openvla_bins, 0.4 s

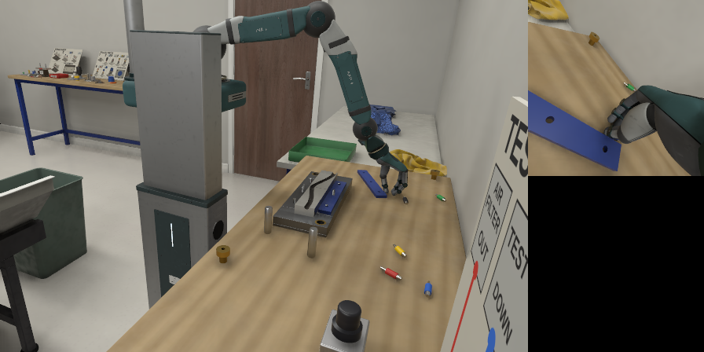R 426 47 1225, -4 93 36, 99 8 -11, 8, tips 15 35 125, 21 58 125, 4 58 126. Base. Camera 490, 4 -93 -36

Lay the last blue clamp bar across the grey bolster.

128 106 125 128 126 127 75 128 125 127 128 133 128 128 133 127 128 128 128
